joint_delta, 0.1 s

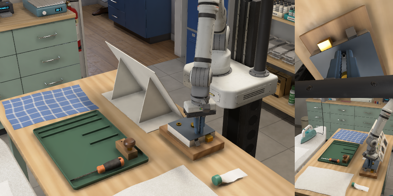R joints -42 31 123 0 25 152, 383 296 81, 1 1 -100, 94 -34 0, 8. Torso joints 609. Base. Camera 1240 1314 933, -46 -75 -47, -84 54 -2

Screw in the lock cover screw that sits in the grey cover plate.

R500501499501505634515
